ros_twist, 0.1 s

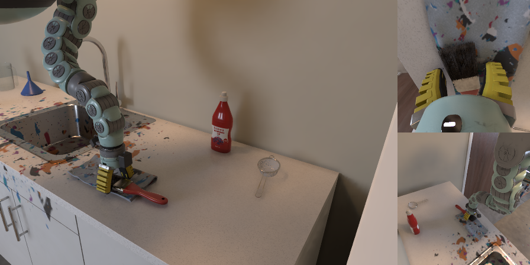R 152 -181 24, 0 0 -100, 100 9 0, 65. Camera -323 -785 520, 76 51 -41, 57 -82 2

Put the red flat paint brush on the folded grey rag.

twist: {linear: {x: 0.010, y: -0.059, z: 0.005}, angular: {x: 0.00, y: 0.00, z: 0.18}}
gripper: {position: 0.064}
